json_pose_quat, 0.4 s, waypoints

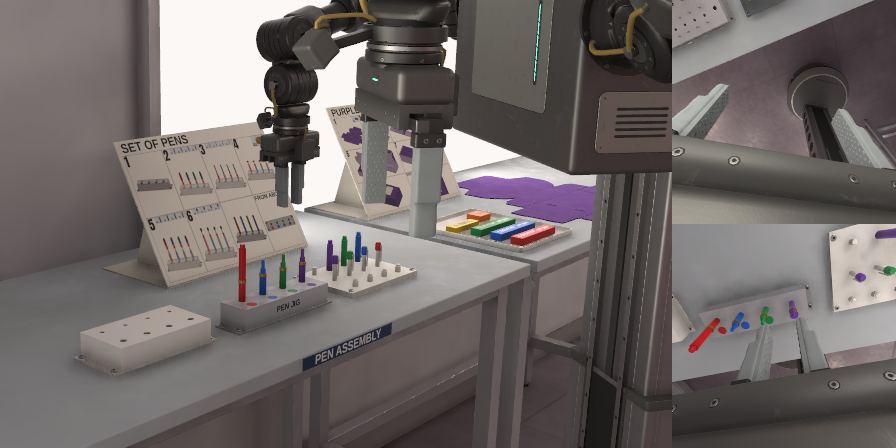R 287 -530 1057, -1 0 -100, -83 -55 1, 26. L 434 413 1271, 0 0 -100, 0 -100 0, 110. Base. Camera 730 1197 1465, -29 -93 -25, -96 29 3
{"right": {"position": [0.287, -0.530, 1.057], "rotation": [0.001, 0.881, -0.473, -0.003], "gripper": 0.026}, "left": {"position": [0.434, 0.413, 1.271], "rotation": [0.000, 1.000, 0.000, 0.000], "gripper": 0.110}, "base": [0.000, 0.000, 0.000]}

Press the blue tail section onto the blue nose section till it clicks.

{"right": {"position": [0.178, -0.634, 1.056], "rotation": [0.000, 0.881, -0.473, 0.000]}, "left": {"position": [0.434, 0.414, 1.271]}}
